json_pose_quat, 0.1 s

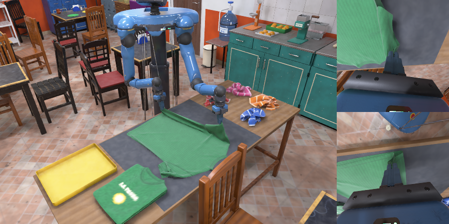R 282 31 866, 16 16 -97, -71 70 0, 3. L 592 440 949, 13 6 -99, -39 92 0, 3. Base. Camera 1998 149 1981, -83 -3 -56, -2 100 -3
{"right": {"position": [0.282, 0.031, 0.866], "rotation": [0.103, -0.382, 0.917, 0.043], "gripper": 0.003}, "left": {"position": [0.592, 0.440, 0.949], "rotation": [0.068, -0.199, 0.978, 0.015], "gripper": 0.003}, "base": [0.000, 0.000, 0.000]}

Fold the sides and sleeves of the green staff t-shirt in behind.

{"right": {"position": [0.281, 0.031, 0.866], "gripper": 0.000}, "left": {"rotation": [0.067, -0.200, 0.977, 0.015], "gripper": 0.000}, "base": [0.024, -0.027, 0.000]}
